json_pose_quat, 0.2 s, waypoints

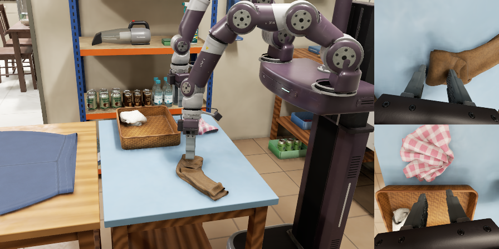R 450 -194 931, 0 0 -100, -18 98 0, 38. L 466 50 832, 7 26 -96, 32 91 27, 43. Base. Camera 756 1064 1398, -24 -89 -40, -97 25 3
{"right": {"position": [0.450, -0.194, 0.931], "rotation": [0.000, 0.089, -0.996, -0.001], "gripper": 0.038}, "left": {"position": [0.466, 0.050, 0.832], "rotation": [0.014, 0.163, 0.977, 0.134], "gripper": 0.043}, "base": [0.000, 0.000, 0.000]}

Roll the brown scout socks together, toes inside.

{"left": {"position": [0.467, 0.055, 0.822], "rotation": [0.015, 0.163, 0.977, 0.133], "gripper": 0.039}}
